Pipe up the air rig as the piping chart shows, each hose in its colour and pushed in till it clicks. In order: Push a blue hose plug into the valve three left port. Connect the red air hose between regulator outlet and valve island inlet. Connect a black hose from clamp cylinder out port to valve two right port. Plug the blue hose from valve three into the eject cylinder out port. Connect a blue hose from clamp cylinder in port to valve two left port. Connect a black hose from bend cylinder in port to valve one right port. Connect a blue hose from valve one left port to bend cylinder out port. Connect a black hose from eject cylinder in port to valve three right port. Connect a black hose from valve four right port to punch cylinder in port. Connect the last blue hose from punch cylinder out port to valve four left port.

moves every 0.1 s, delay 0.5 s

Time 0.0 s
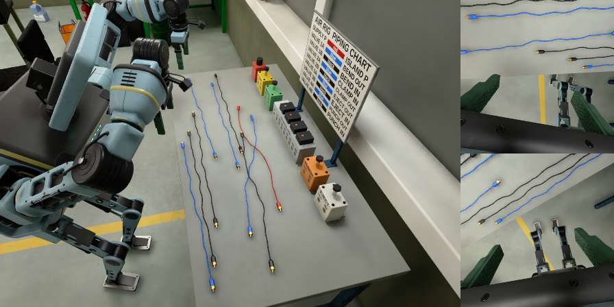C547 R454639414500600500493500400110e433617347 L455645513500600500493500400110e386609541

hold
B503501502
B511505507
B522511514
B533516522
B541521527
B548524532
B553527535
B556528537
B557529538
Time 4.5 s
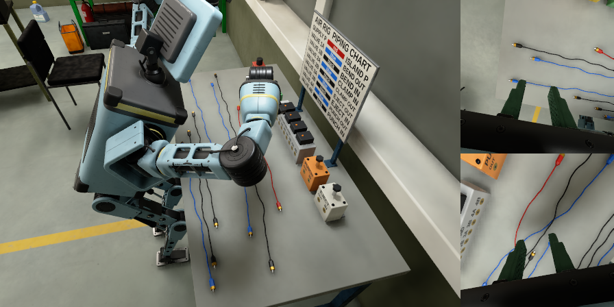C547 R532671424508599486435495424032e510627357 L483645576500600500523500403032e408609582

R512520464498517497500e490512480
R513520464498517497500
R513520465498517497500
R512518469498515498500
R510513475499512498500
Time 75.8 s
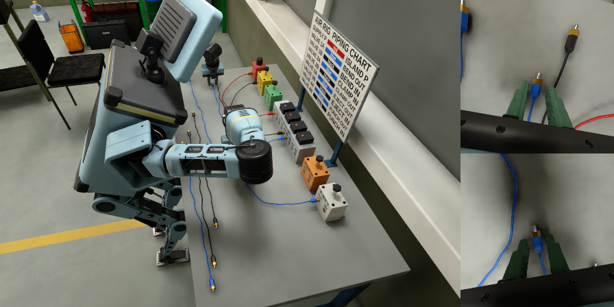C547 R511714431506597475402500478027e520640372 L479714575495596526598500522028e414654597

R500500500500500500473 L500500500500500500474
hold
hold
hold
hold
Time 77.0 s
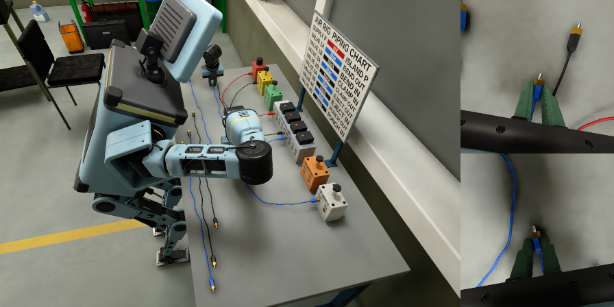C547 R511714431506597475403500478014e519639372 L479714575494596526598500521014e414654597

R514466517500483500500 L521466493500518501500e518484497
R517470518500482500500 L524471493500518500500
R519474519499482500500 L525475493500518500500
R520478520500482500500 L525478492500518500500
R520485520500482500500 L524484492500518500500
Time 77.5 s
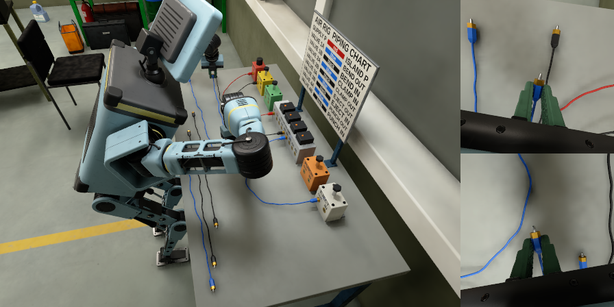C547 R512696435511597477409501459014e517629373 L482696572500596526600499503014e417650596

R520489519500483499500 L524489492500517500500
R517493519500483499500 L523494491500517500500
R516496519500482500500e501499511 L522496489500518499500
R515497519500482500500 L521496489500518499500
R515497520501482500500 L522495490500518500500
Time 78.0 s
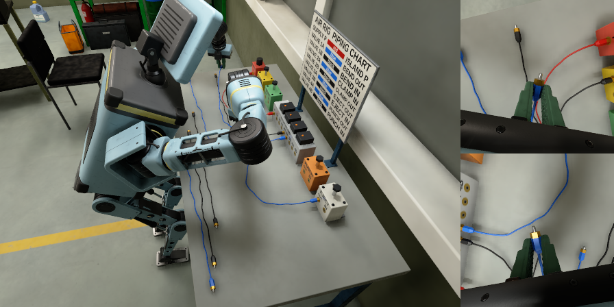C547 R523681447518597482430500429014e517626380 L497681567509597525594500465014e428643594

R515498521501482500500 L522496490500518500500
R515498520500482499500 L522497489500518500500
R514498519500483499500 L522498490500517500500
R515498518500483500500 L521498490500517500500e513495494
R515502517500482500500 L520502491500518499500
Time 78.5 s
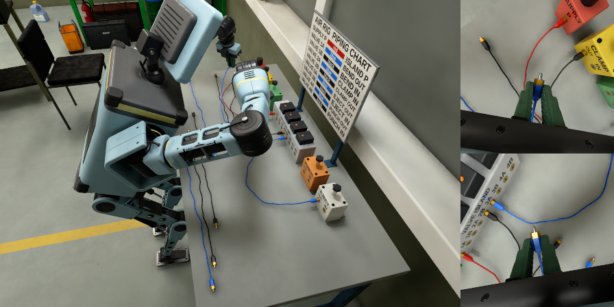C547 R532678456523597488455500411014e518626386 L508678562516597521579500438014e437641591

R515508515500482500500 L519508492500518499500
R512521514500483500500 L516522494500518500500
R510532512501483500500 L514534494500517500500
R510541511501485500500 L514543495500514500500
R511543510500489499500 L514544497500511500500e507515499
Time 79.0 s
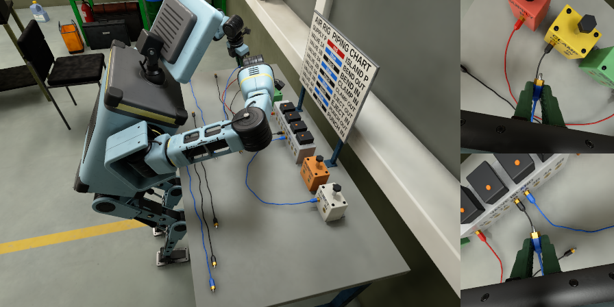C547 R540677467526597496487500401014e519628393 L520677557522597514553501415014e444640588

R512538509500494499500 L515539499500506500500e508511497
R512529507500498500500e502513507 L515530500500502499500
R511519504 L512520501
R510512501 L509512503
R505507500 L504507502
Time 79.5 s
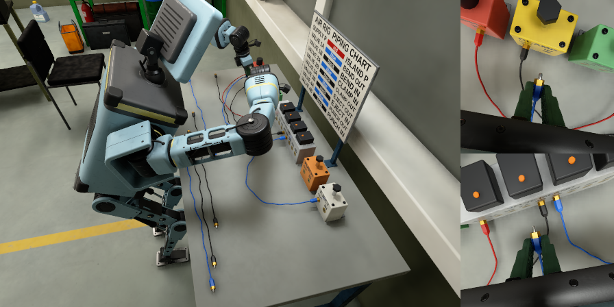C547 R546693474525597505518500402014e522640395 L529693553525597507525501403014e449647587

hold
R500500500
hold
hold
R501501500 L501499501
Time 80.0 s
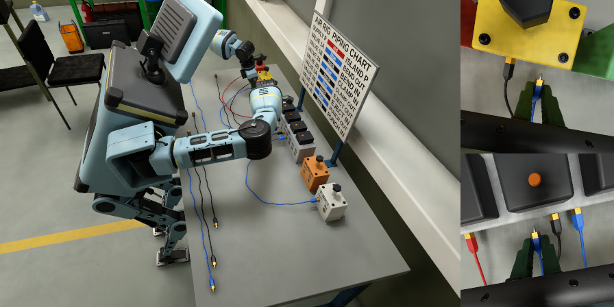C547 R552705476525597505521500402014e522645398 L535706554525597506522501402014e452651586

L502499502
R502501500 L502499502
R503501501 L502499501
R504501501 L503499501
R504500501 L504500502
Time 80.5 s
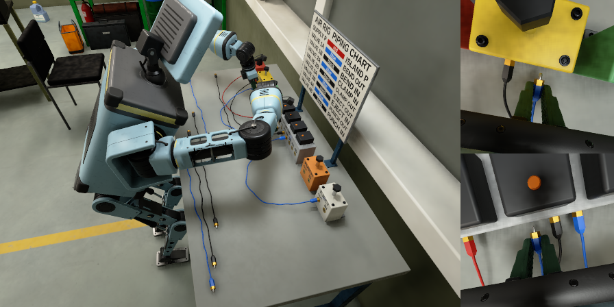C547 R553706476525597505521500402014e522645398 L535706554526596506522501402014e452651586

R504499501 L505500502
R504500501 L505500502
R505500501 L504500502
R506501501 L505499503500500500500
R507500501 L506499504
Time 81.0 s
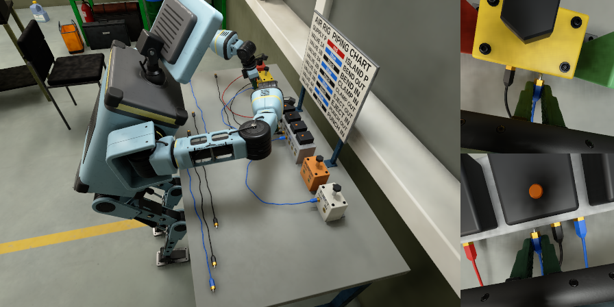C547 R554706477525597505521500402014e522646399 L537706555525596506522501402014e453651585

R508500501 L507499504
R509500501 L508500504
R510500501 L510500505
R509500502 L510500505
R508500502 L508500504
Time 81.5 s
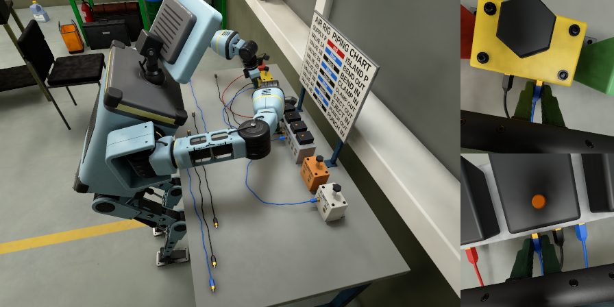C547 R555706477524597505521500402014e522646400 L538706555524597505521500402014e455651584

R509501502501500498500 L509500504
R510501502
hold
hold
R507501501 L506500503
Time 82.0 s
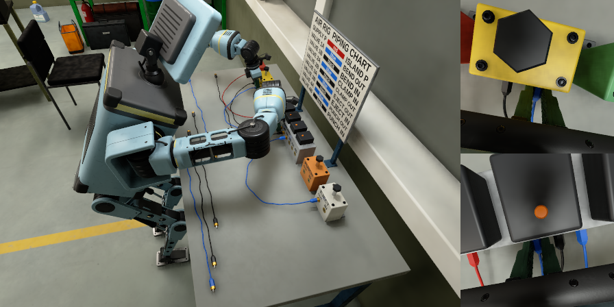C547 R556706477524597505521500402014e522647401 L540706556524597505521500402014e456651583

R505501501 L503500502
R502501500 L500500501
R500501500 L497500501
hold
R500500499
hold
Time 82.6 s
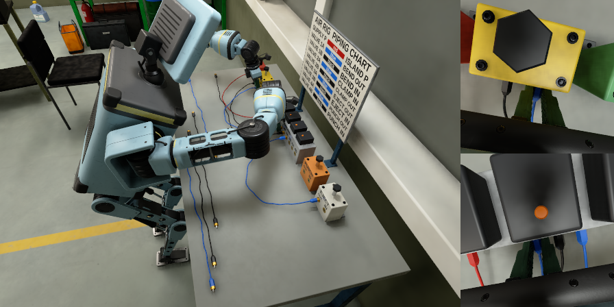C547 R557706477524597505522500402014e522646401 L540706556524597505521500402014e456651584

hold
R499500500500500500514 L497500501500499501515
R499500500500500500507 L497500501500499501507
hold
R500500500
L500500499
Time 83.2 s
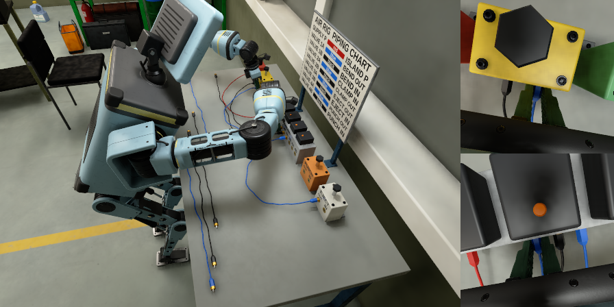C547 R556706477525597506522500402014e522646400 L540706556526596506521500402014e455651584

hold
hold
hold
R498492500 L499493500
R496484499 L497486500
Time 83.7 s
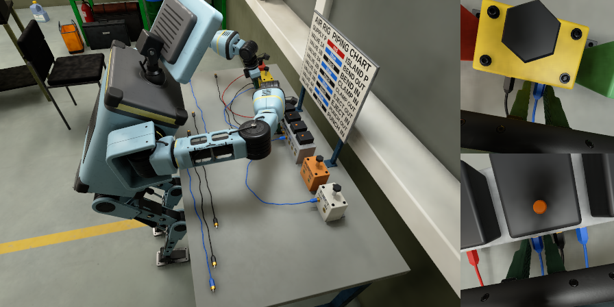C547 R556706477525597506522500402021e522646400 L539706556525597506522500402021e455651584

R489479497500502500500 L489480501500499500500
R482479495500505500500 L482478502500496500500
R479483492499510500500 L477483507500491500500
R478490491500515500500 L474490511500487500500e479494510
R480494491500517500500 L474496513500484500500
R481497490500517500505 L476497512500483500505
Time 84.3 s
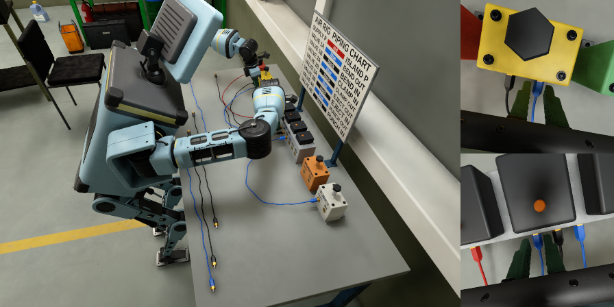C547 R555701477526597506521500402021e522643398 L537702556525597506522500402021e453649585

R482500491500517501500 L478499512500484500500
R484498491500517501500 L479497513500484500500
R485499492500516500500 L479498513500484501500
R485500492499516500500 L479500514500484501500
R485500491499517501500 L479500514500484500500
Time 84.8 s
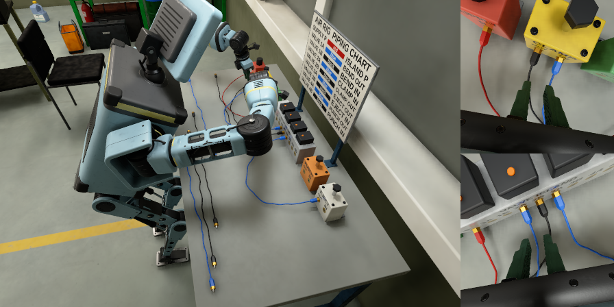C547 R543695472527596500497500400022e521637396 L524695561524596511543500410021e442647590

R485500492500517500504 L479500514500484500504
R485500491500517500500 L479500514500484500500
R485501491500517500500 L479500514500484500500
R486501492500517500500 L480501514500484500500
R486501492500517501500 L482501515500484500500
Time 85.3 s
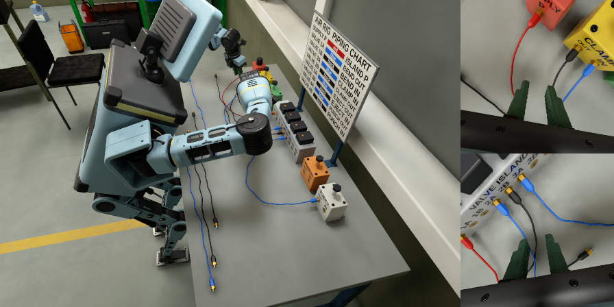C547 R535694467525596491466500406026e521636395 L513694568519597518568500427026e433648594

R486502493500517501500 L482501515500484501500
R486502493500516500504 L483502515500484501504
R487503493500516500500e499496500 L483503515500484500500
R488503493500517500500 L483504515500484500500
R489504493500517500500 L484505515500484500500
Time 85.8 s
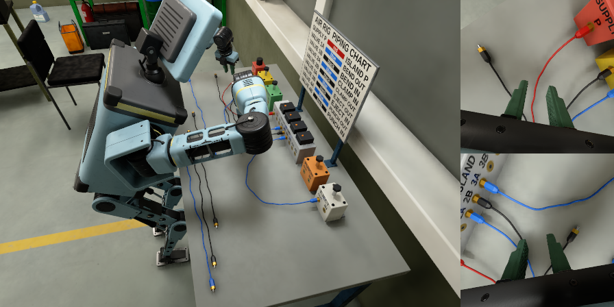C547 R526695463521596484437501422030e520635395 L501695576513596523587500452030e424650596

R490505493500517500500 L485505516500484500500
R491505493500517500500 L486505516500484500500
R492505493500516501500 L487506515500484500500
R494506495500514501503 L489506513500486500500
R496506497500511500500 L492505511500489500503
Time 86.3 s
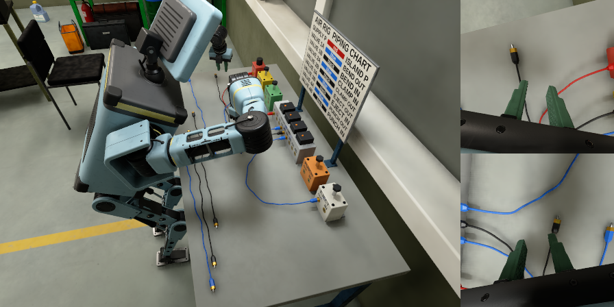C547 R519696459515597478416501446034e520634394 L492696584505597525598500480034e416651596

R497505498500508500495 L495504508500492500500
R498503498500506500500 L496503505500495501495
L498501503
R500500499500501500500 L500500501500499500500
R500500500 L500500500
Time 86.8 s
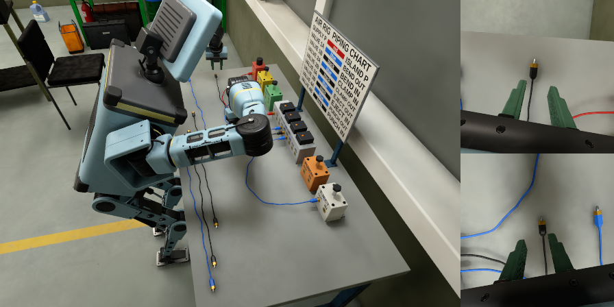C547 R515699455507597475403500475037e521636393 L485699593498597526599500511037e411653597

hold
hold
hold
R500505497 L500505502
R500511495 L500510504500501500500
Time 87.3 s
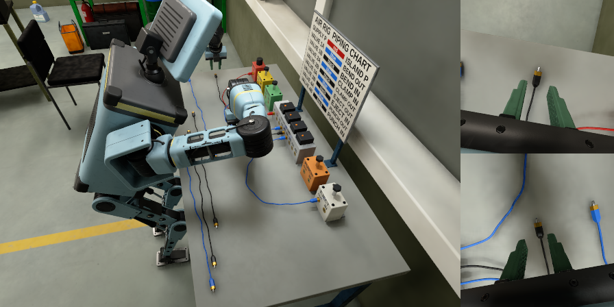C547 R514700455505597475402500481032e521636393 L483700594496597526599500516032e411653597

R500516494 L500515504
R500518494 L500519504
R501520497 L500521503
R501520499e501507502 L500520501
R500516500 L500516500e500501501
R499511500 L500511499
